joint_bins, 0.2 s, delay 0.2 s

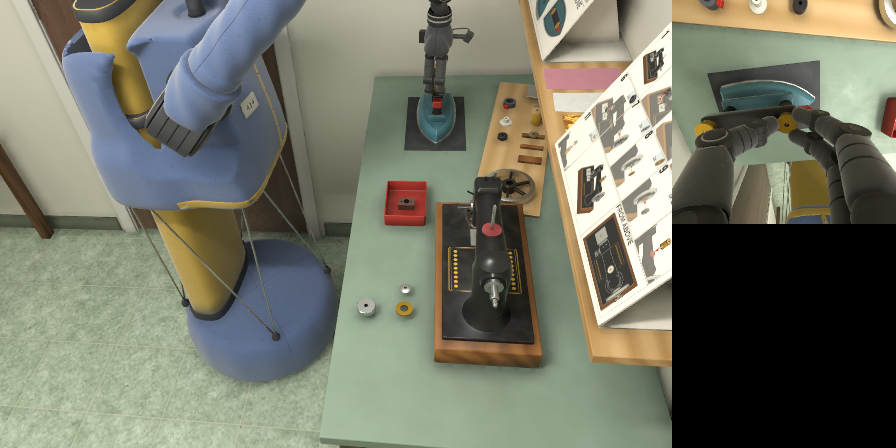R joints 139 -1 -121 109 -44 37 -63, 601 185 935, 0 1 -100, -9 -100 0, 14, tips 0 -18 174, 15 19 176, -15 17 176. Torso joints 480. Base. Camera 703 -1212 1801, -21 68 -70, 97 21 -9

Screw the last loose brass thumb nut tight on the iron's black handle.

121 131 136 128 115 123 202 0 128 127 128 128 129 128 128 129 129 128 128 128 128
